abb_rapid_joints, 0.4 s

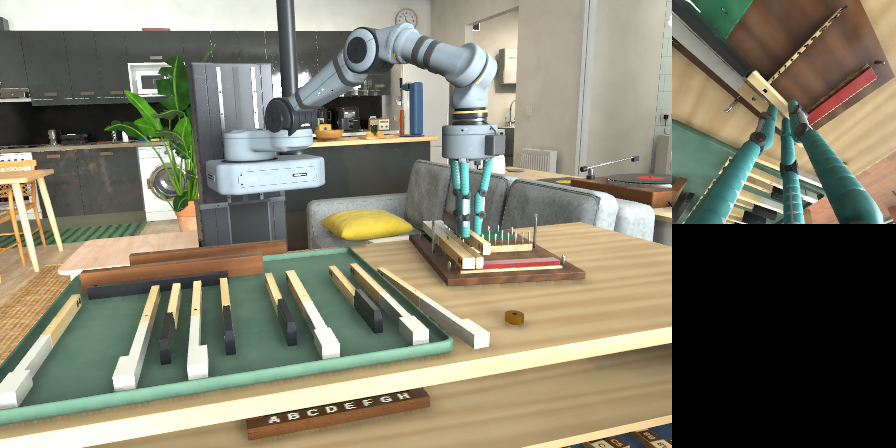R joints -29 5 56 57 -23 80 22, 645 269 80, 0 0 -100, 37 93 0, 20. Torso joints 721. Base. Camera 1402 -346 303, -89 40 -21, 41 91 -4
MoveAbsJ [-28.7,5.2,55.7,56.6,-22.8,79.8,22.5], vmax, fine, tool0;
g_MoveTo 20.1;
Set_torso [721.3];
Set_base [0.0,0.0,0.0];

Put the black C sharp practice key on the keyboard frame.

MoveAbsJ [-29.1,5.4,55.6,57.6,-22.8,78.3,23.3], vmax, fine, tool0;
g_MoveTo 10.7;
